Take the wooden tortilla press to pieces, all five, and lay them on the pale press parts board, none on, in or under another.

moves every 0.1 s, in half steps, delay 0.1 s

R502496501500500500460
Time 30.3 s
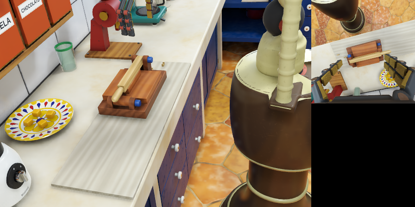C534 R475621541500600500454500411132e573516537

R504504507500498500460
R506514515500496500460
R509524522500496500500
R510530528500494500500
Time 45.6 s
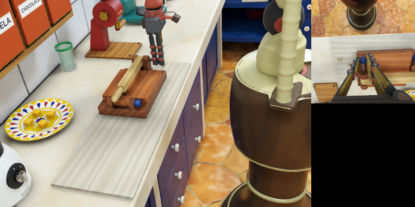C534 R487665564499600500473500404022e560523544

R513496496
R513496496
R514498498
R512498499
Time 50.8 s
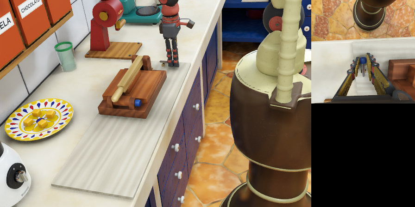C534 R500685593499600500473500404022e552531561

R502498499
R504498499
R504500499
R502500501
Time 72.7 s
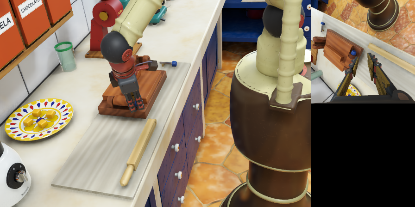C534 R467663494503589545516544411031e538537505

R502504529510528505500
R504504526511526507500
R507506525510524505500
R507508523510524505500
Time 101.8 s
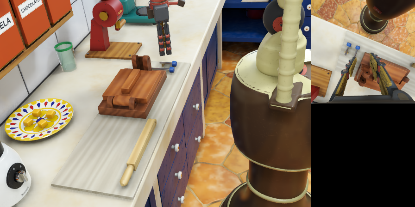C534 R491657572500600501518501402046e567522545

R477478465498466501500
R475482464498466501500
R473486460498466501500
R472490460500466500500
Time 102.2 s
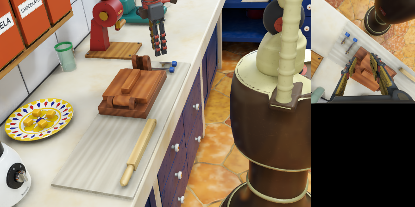C534 R484653563500600500546500411046e566521542

R472492460501466502500
R468496462499466502500
R468498464498466501500
R469504465498466501500
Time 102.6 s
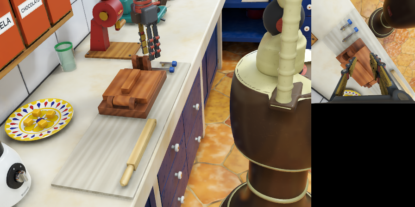C534 R477653555500600501565501424046e563522541

R469508467498466501500
R471510471498468501500
R471512473499470502500
R472514477501472502500
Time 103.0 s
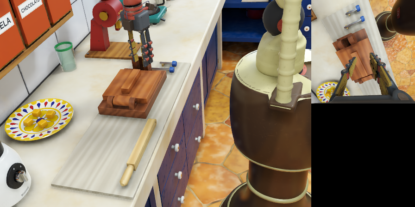C534 R469655548500600500582500443046e555524540

R473514479501474502500
R476514482498476501500
R479514485498478501500
R482516489499480502500
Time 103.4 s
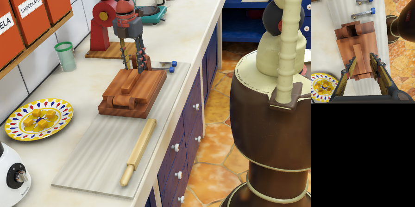C534 R463660543500600500592500462046e547528538

R485514490501482502500
R489512493500486500500
R493508496500490500500
R496502499
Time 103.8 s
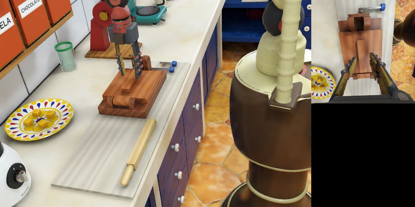C534 R459663541500600500596500472046e544530538

R500498500499498502500
hold
hold
R502504501500500500494
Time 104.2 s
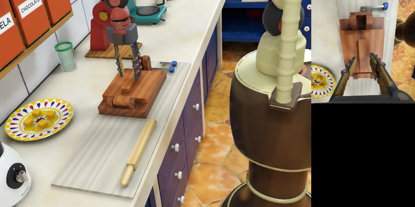C534 R459663541499600500596501473046e543530538

R501510502
R502516501
R502518501500500500504
R504520501
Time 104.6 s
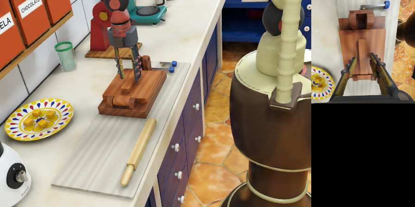C534 R459666541500600500596500473046e541531538

R504518499
R502516499
R502510501
R502504501
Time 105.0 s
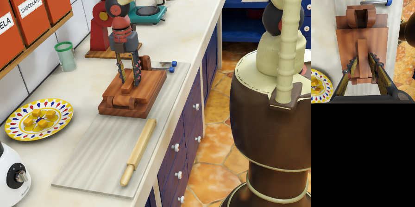C534 R458671541500600500596500473040e539533538

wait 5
R502496501500500500460
hold
hold
hold
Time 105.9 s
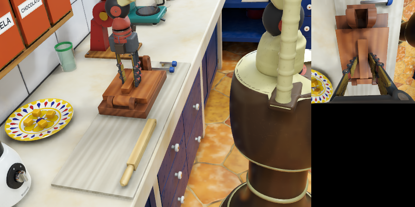C534 R458671541500600500596500473040e538533538

hold
hold
hold
hold
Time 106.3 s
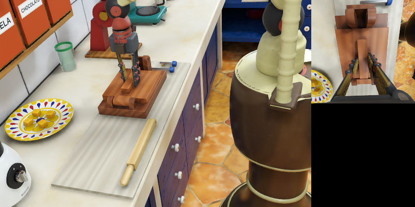C534 R459671541500600500596500473030e538533538

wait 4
R502496501
R502494501501500502500
R503490503
R503488503
R502482501
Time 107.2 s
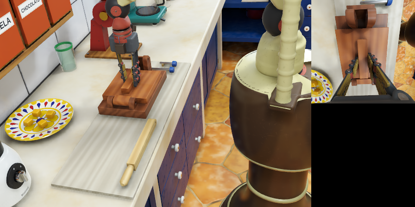C534 R459671541499600500596500473030e539533538

R504478501
R502478501
R502476501
R502476501
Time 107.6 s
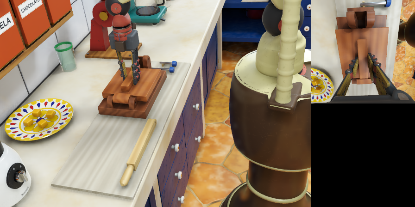C534 R459668541499600500596501473030e541532538

R502478501
R502482501
R502482501
R502482501
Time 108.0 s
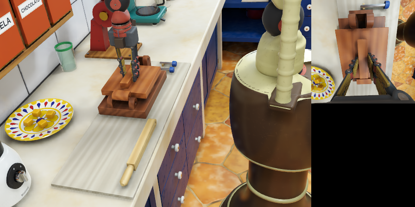C534 R459665541499600500596501473030e542531538

R502482501
R502482501
R502482501
R502482501
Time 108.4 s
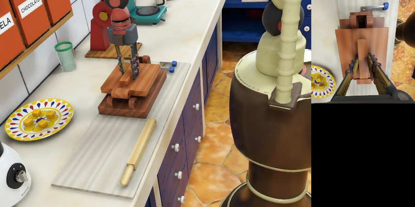C534 R459663541499600500596501473030e543530538

R502480501
R502480501
R502480501
R504480501
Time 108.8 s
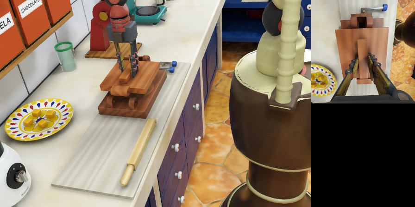C534 R459661541499600500596501473030e544529538

R504480501
hold
R502490501
hold
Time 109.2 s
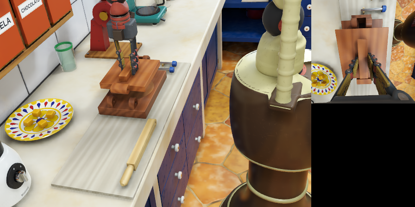C534 R459659541499600500596501473030e545528538

hold
R500490492
R498486480
R496484472
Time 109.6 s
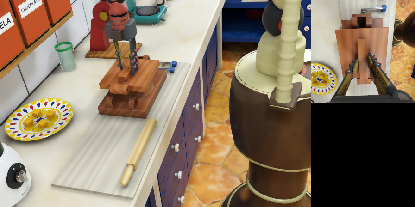C534 R458658540499600500596501473030e545528538

R495484468
R494484464
R492486459
R491488455
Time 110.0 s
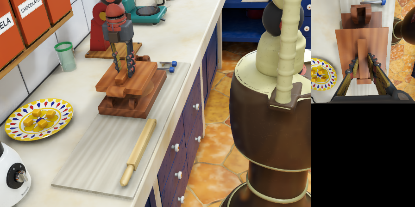C534 R456656531499600500596501473030e544529534

R490490451
R487490448
R483490442
R482488441
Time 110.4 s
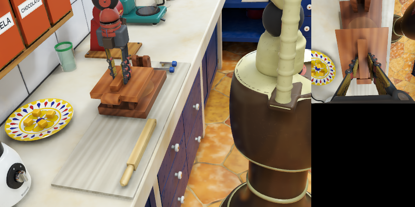C534 R453656521500600500596501473030e542530531

R486492439
R486492439
R488492439
R486492439
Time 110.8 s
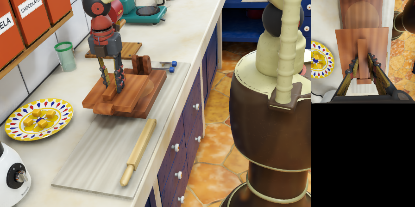C534 R448655505500600500596501473030e538532524

R488494437
R488496437
R486498438
R488502439
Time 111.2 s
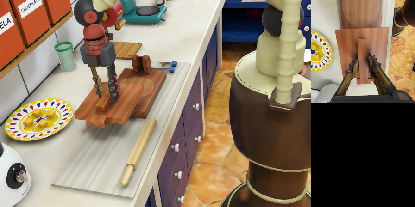C534 R444656491500600500596501473030e534536518

R488508439
R490512445
R491516448
R491524457
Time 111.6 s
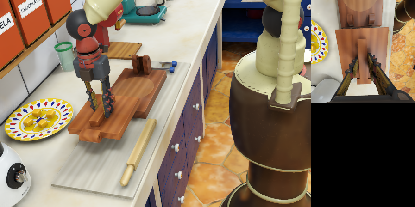C534 R442660480500600500596501473030e530539513

R494530466
R496534480
R499536490
R501534496
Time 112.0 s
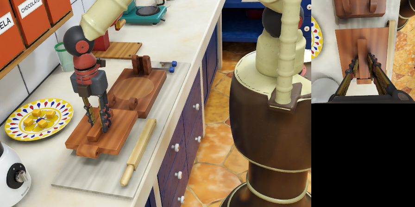C534 R440668473499600500596501473030e525544508

R501528498
R502522501
R503516503
R503504503
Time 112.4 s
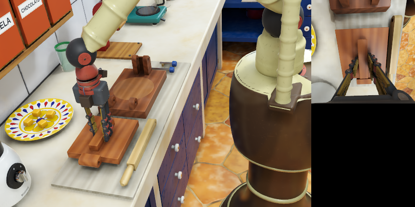C534 R439676473499600500596501473030e522548507

hold
hold
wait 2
R502496501
R502498501
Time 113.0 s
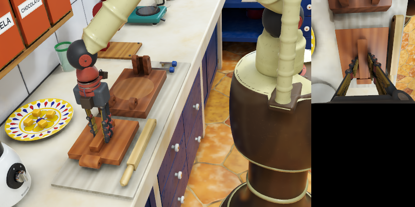C534 R439677473499600500596501473030e522549507

R502498501
R502498501
R504500501
R504500501
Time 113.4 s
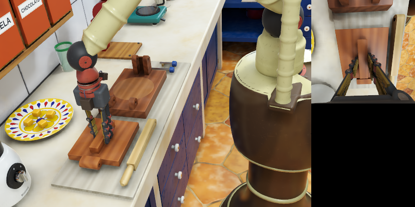C534 R439679473499600500596501473030e521550506

R502498499
hold
R502494501
R504494501
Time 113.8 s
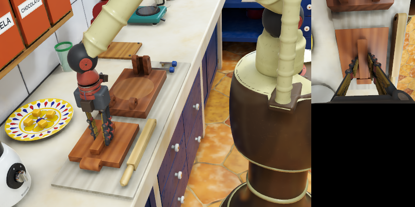C534 R439680473499600500596501473030e521550506

R504496501
hold
R502494501
R502496501
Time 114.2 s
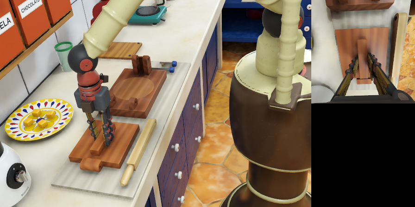C534 R439680473499600500596501473030e520550506

hold
R502498501
R502500501
R502492501
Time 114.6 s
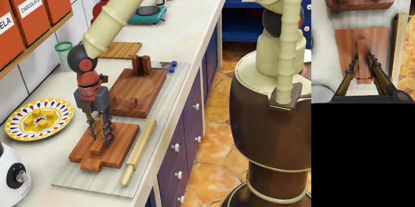C534 R439680473500600500596500473030e520551506

hold
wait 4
R502492501500500500540
R502496501500500500540
R502496501500500500540
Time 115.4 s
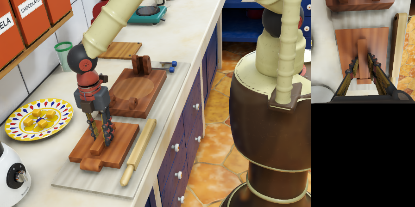C534 R439680473500600500596500473030e520551506

R504496501500500500540
R504496501500500500540
R504498501500500500540
R502498501500500500540
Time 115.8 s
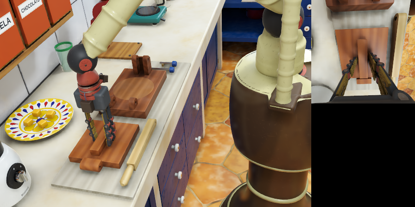C534 R439680473500600500596500473050e520551506

R502498501500500500540
R502496501500500500540
R502496501500500500540
R504496501500500500540
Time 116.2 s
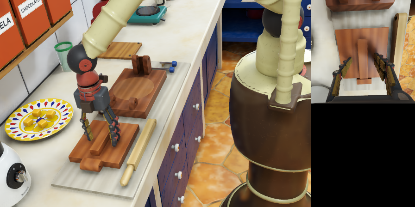C534 R439680473500600500596500473086e520551506

R504496501501500502540
R502496501501500502538
hold
hold
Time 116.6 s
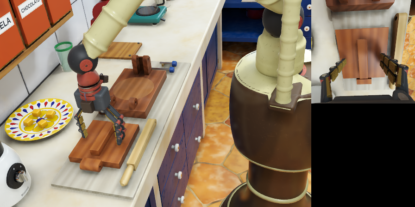C534 R439680473499600500596501473121e520551506

hold
hold
R504486501
R504472501
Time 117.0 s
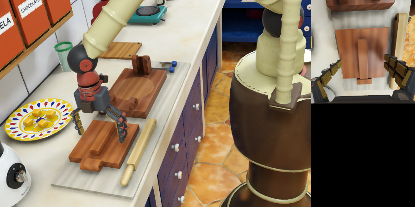C534 R439680473499600500596501473132e520550506

R504456501
R506448500
R507438502
R507430502
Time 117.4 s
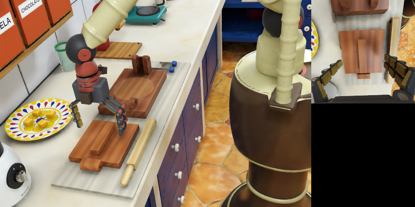C534 R440669473499600500596501473132e525545508

R509426503
R516422504
R520422504
R523422506
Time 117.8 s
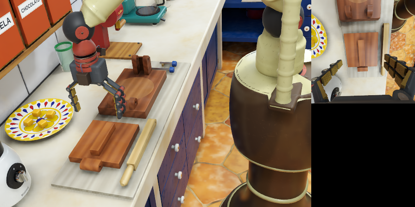C534 R442655473499600500596501473132e529540510

R523426506
R521428506
R523434506
R525440507
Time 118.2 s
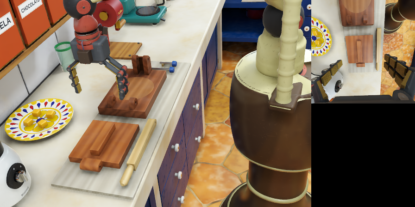C534 R446640475499600500596501473132e537533513

R525450507
R521460506
R516474504
hold
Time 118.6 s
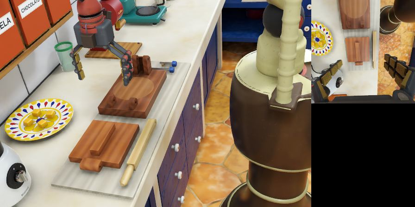C534 R451630476499600500596501473132e544528515

hold
hold
hold
hold
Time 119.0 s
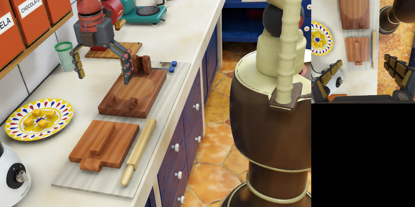C534 R451630476499600500596501473132e544528515

hold
hold
hold
hold
hold
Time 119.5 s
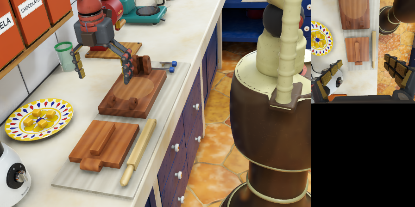C534 R451630476499600500596501473132e544528515

hold
hold
hold
hold
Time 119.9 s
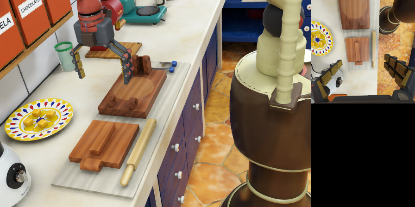C534 R451630476499600500596501473132e544528515

done
